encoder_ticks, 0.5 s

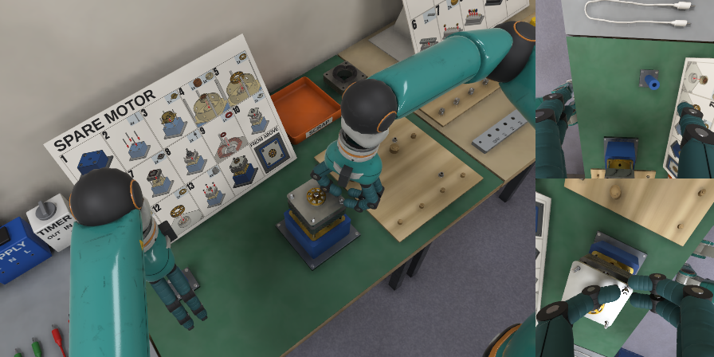R joints 120 57 -63 106 99 -97 -115, 486 -76 127, 9 6 -99, -97 -23 -10, 8, tips 0 -13 129, 12 12 131, -12 13 131. L joints 131 64 -82 74 -73 101 25, 596 225 172, 0 0 -100, 97 -25 0, 126, tips 0 76 146, 12 -74 147, -12 -74 147. Torso joints 358. Base. Camera 277 262 778, 44 -36 -82, -75 -65 -11
3412,2694,1329,3259,3176,940,736,8,0,-13,129,12,12,131,-12,13,131,3543,2774,1116,2885,1214,3194,2335,126,0,76,146,12,-74,147,-12,-74,147,358,0,0,2048

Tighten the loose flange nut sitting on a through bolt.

3409,2694,1332,3258,3176,940,707,0,0,-9,129,12,5,131,-12,5,131,3543,2774,1116,2885,1214,3194,2335,126,0,76,146,12,-74,147,-12,-74,147,358,0,0,2048
